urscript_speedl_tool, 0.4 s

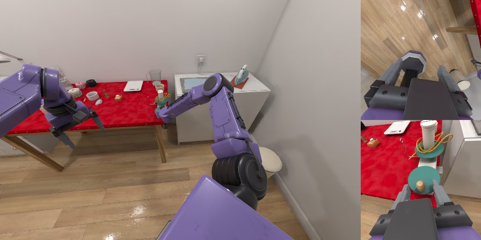R -141 574 680, -31 55 78, 92 -2 38, 60. L -346 352 282, 0 100 0, 64 0 77, 94. Camera 1395, 0 70 72, 100 0 0

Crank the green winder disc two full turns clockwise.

speedl(in_tool([0.011, -0.004, -0.023, 0.01, 0.00, -0.01]), a=5) # right
rq_move(1) # right
speedl(in_tool([0.000, 0.000, 0.000, 0.00, 0.00, 0.00]), a=5) # left
rq_move(0) # left
